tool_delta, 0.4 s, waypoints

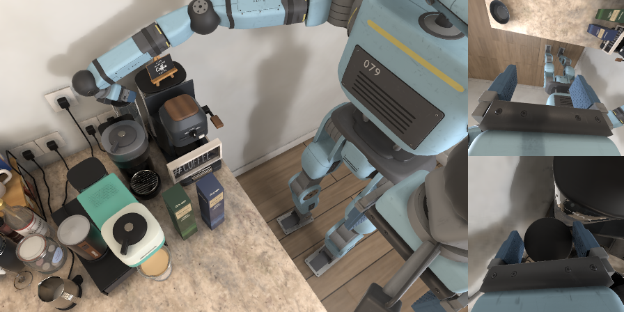R -382 798 781, 25 79 56, 91 -1 -41, 86. L 185 347 97, 0 100 0, -52 0 86, 94. Camera 1076, 2 84 55, 100 -2 0

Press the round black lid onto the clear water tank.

R495499508500500500485 L500500500
